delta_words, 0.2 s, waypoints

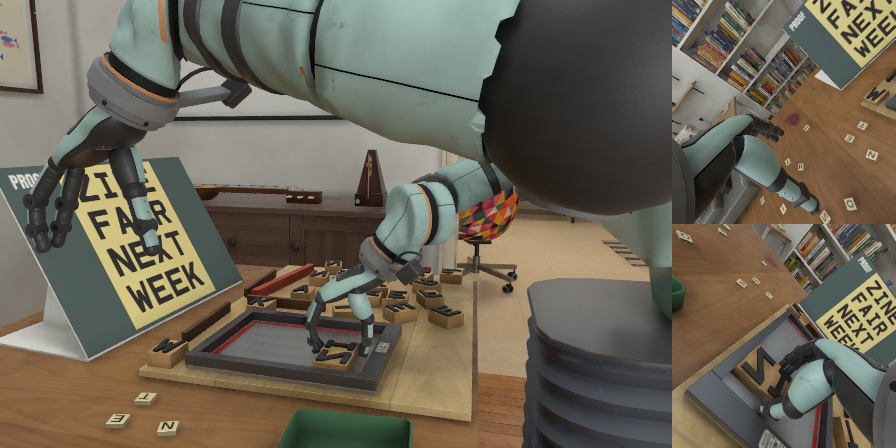R 5 273 635, 0 100 0, -96 0 26, 48, tips 13 9 105, 18 70 105, 3 70 105. L -196 87 419, 0 100 0, 96 0 -28, 81, tips 13 10 103, 18 -89 104, 3 -90 105. Base. Camera 313, 0 17 99, 100 0 0

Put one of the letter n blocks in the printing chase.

R open 3t500498500i500501500m500501500 L right 0 B500500500
